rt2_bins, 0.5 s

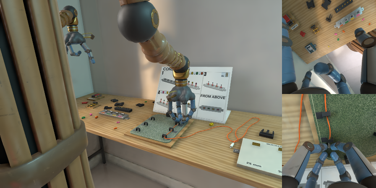R 521 -300 33, 0 0 -100, 92 40 1, 21, tips 0 -20 179, 20 0 179, 0 21 179, -20 0 179. L 577 341 344, 0 0 -100, 0 -100 0, 195, tips 0 110 179, 144 0 159, 0 -110 179, 26 0 114. Base. Camera -325 -431 419, 89 36 -27, 36 -93 -8

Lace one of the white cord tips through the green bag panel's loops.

0 125 129 127 128 128 128 227 128 128 128 128 128 128 128 128 128 128 128 128 128 128 128 128 128 128 0 128 128 128 128 128 128 128 128 128 128 128 128 128 128 128
